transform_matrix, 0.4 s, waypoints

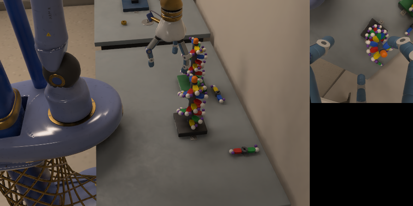R 394 -4 1097, 0 -1 -100, 100 8 0, 102, tips 0 -60 147, 51 29 147, -51 29 147. Base. Camera 229 -787 1675, 11 72 -69, 99 -15 0
matrix: -0.077 0.997 0.004 0.394 0.997 0.077 -0.006 -0.004 -0.006 0.004 -1.000 1.097; gripper: 0.102; thumb: 0.000 -0.060 0.147; index: 0.051 0.029 0.147; middle: -0.051 0.029 0.147
base: 0.000 0.000 0.000

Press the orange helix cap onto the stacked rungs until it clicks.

matrix: -0.076 0.997 -0.005 0.353 0.997 0.076 -0.006 -0.003 -0.005 -0.005 -1.000 1.103; gripper: 0.142; thumb: 0.000 -0.080 0.147; index: 0.071 0.041 0.146; middle: -0.071 0.041 0.146
